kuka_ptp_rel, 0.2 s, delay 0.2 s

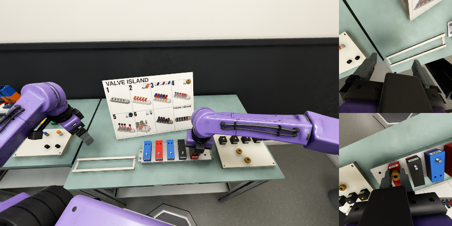R joints 106 26 72 115 -55 -88 -76, 391 -27 81, 0 1 -100, -13 99 1, 24. L joints 135 114 63 132 -34 -147 62, 311 436 148, 0 0 -100, -32 -95 0, 92. Torso joints 712. Base. Head 14 49. Camera 126 19 605, 64 16 -75, 25 -97 0

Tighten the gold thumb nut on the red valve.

R: PTP_REL {A1 4.51, A2 -1.87, A3 -3.50, A4 0.13, A5 1.91, A6 4.19, A7 20.26}
R: GRIP(17.3)
L: PTP_REL {A1 -0.24, A2 -0.22, A3 0.55, A4 -0.09, A5 0.61, A6 -0.26, A7 0.28}
SET_torso({t1 -2.2})
